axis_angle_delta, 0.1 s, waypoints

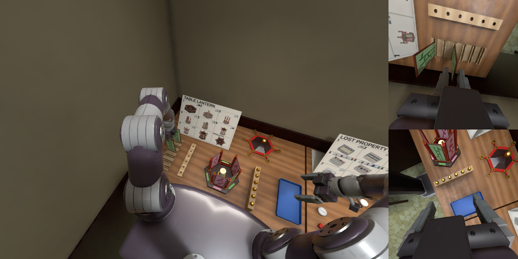R 358 -322 1132, 9 40 -91, 98 -21 0, 92. L 432 380 986, -1 9 -100, -100 0 1, 23. Base. Camera 10 28 1813, 53 23 -81, 39 -92 0

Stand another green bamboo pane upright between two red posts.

right position: 0.0 0.0 0.0; rotation: -0.88 0.47 0.04 0.2
left position: 0.1 0.0 -1.9; rotation: 0.52 -0.67 0.53 0.6
base: 0.0 0.0 0.0
